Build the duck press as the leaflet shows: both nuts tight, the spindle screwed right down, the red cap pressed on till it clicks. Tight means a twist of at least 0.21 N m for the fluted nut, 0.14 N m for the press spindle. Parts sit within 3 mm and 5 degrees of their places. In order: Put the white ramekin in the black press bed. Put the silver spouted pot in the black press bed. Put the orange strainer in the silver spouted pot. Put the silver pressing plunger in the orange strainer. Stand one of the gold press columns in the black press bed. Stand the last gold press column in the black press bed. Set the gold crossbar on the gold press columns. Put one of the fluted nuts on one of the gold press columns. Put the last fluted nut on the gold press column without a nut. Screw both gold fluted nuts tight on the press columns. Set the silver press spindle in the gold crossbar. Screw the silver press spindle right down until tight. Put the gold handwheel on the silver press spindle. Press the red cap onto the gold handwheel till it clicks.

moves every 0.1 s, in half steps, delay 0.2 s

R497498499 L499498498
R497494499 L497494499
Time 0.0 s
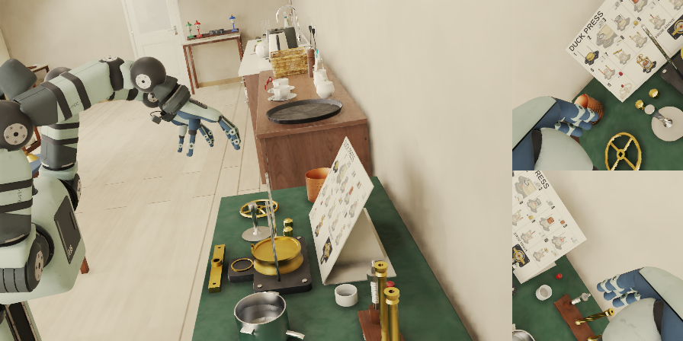C520 R464576500500600500599500515081t513490603i518589604m503589605r489590602e382539457 L434608617500600500401500485081t513510603i518411604m503411605r489410602e366539567

R499484498e503486501 L497484499e503486501
R498472497e503470498 L497470499e503470501
R496460498e503462501 L499458498e503462501
R497448499e500460507 L498448497e498460501
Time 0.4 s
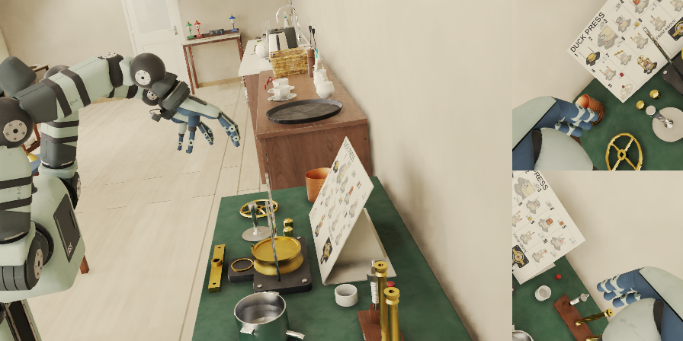C520 R464571499500600500599500515081t513490603i518589604m503589605r489590602e382536458 L434603617500600500401500485081t513510603i518411604m503411605r489410602e366536567

R497448499e500460507 L497448499e498458501
R497456499e502460503 L497456499e501460502
R499462498e504460499 L499462498e503460501
R499460498e503460501 L499460498e503460501
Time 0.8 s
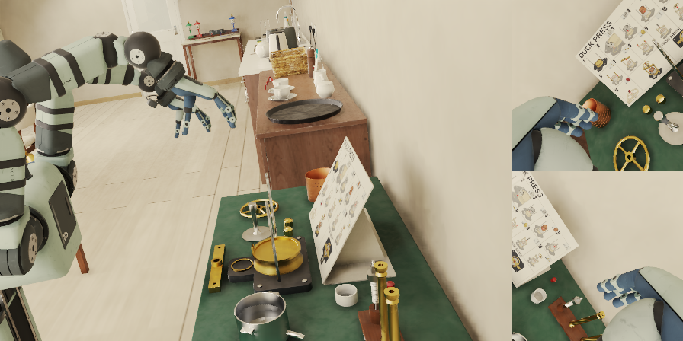C520 R464561500500600500599500515081t513490603i518589604m503589605r489590602e382527459 L434594617500600500401500485081t513510603i518411604m503411605r489410602e365527567

R498458497e503460501 L497456499e503460501
R498458497e503460501 L497458499e501460502
R496458498e503460501 L497458499e501460502
R497460499e503460501 L498460497e503460501
